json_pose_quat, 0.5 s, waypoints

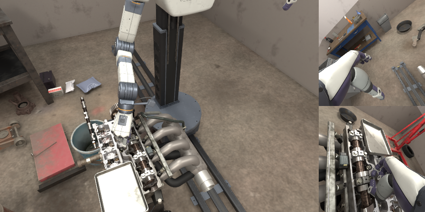R 431 -478 736, 0 0 -100, 77 -64 0, 1, tips 14 35 105, 19 58 107, 7 44 64, -10 43 57, -22 42 52. L 625 -12 1258, 0 0 -100, -100 0 0, 96, tips 15 12 123, 21 -106 124, 4 -106 125, -13 -107 122, -28 -104 102. Base. Camera 920 -563 1474, -61 29 -74, 44 90 -1
{"right": {"position": [0.431, -0.478, 0.736], "rotation": [0.000, -0.904, -0.427, 0.001], "gripper": 0.001, "thumb": [0.014, 0.035, 0.105], "index": [0.019, 0.058, 0.107], "middle": [0.007, 0.044, 0.064], "ring": [-0.010, 0.043, 0.057], "little": [-0.022, 0.042, 0.052]}, "left": {"position": [0.625, -0.012, 1.258], "rotation": [0.001, 0.707, -0.707, 0.000], "gripper": 0.096, "thumb": [0.015, 0.012, 0.123], "index": [0.021, -0.106, 0.124], "middle": [0.004, -0.106, 0.125], "ring": [-0.013, -0.107, 0.122], "little": [-0.028, -0.104, 0.102]}, "base": [0.000, 0.000, 0.000]}

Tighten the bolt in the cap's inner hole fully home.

{"right": {"position": [0.435, -0.479, 0.736], "rotation": [0.001, -0.616, -0.788, 0.001], "gripper": 0.002, "thumb": [0.015, 0.035, 0.105], "index": [0.019, 0.059, 0.107], "middle": [0.006, 0.044, 0.064], "ring": [-0.010, 0.042, 0.057]}, "left": {"position": [0.625, -0.013, 1.258], "rotation": [0.000, 0.707, -0.707, 0.000]}}
